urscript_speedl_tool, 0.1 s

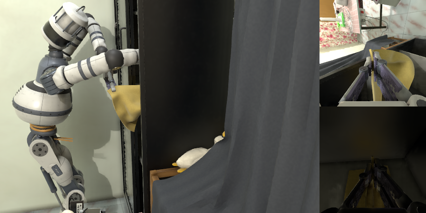R 182 401 1661, 81 56 13, 17 -1 -99, 3. L -227 413 1563, 30 64 -70, -15 76 63, 3. Camera 1406, 0 31 95, 100 1 0

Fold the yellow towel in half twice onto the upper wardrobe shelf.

speedl(in_tool([-0.055, -0.068, 0.037, 0.19, 0.00, -0.08]), a=5) # right
rq_move(254) # right
speedl(in_tool([0.005, 0.085, -0.002, 0.17, 0.02, -0.01]), a=5) # left
rq_move(255) # left
